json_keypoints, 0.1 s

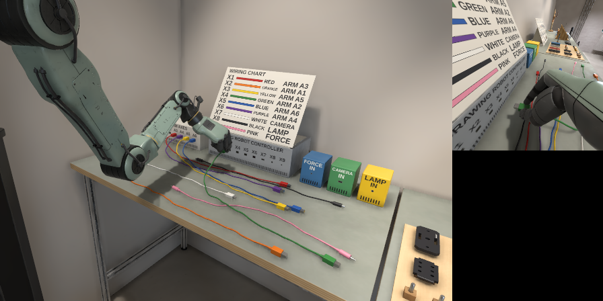R 546 430 90, 36 33 -87, 68 -73 0, 2, tips 20 41 148, 21 71 150, 8 54 76, -14 52 67. Base. Camera 278 -614 493, 24 90 -36, 97 -24 4
{"arm": {"points": [503.0, 390.4, 195.0, 538.1, 438.5, 90.2, 553.5, 422.1, 90.2], "thumb": [20.1, 40.9, 148.5], "index": [21.3, 71.0, 150.2], "middle": [8.4, 53.9, 75.6], "ring": [-13.6, 52.1, 67.1]}, "base": [0.0, 0.0, 0.000]}

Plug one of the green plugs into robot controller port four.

{"arm": {"points": [527.4, 405.7, 173.7, 567.4, 449.6, 69.0, 579.9, 434.0, 69.1], "thumb": [22.1, 58.2, 143.0], "index": [24.0, 53.8, 143.7], "middle": [8.4, 53.3, 75.8], "ring": [-13.8, 51.4, 67.0]}, "base": [-0.3, 0.0, 0.000]}
